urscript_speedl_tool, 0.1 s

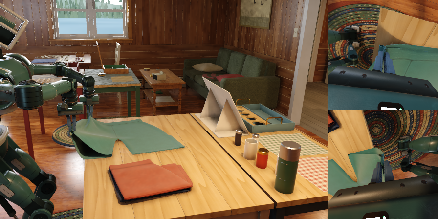R -418 525 1292, 0 100 0, -97 0 -23, 8. L -442 610 1721, -1 100 0, 97 0 23, 6. Base. Camera 1462, 0 31 95, 100 -1 0

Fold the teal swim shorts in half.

speedl(in_tool([-0.010, 0.032, -0.022, 0.00, 0.00, 0.00]), a=5) # right
rq_move(242) # right
speedl(in_tool([0.000, -0.050, -0.011, 0.00, 0.00, 0.00]), a=5) # left
rq_move(244) # left
set_base([0.000, 0.000, 0.00])
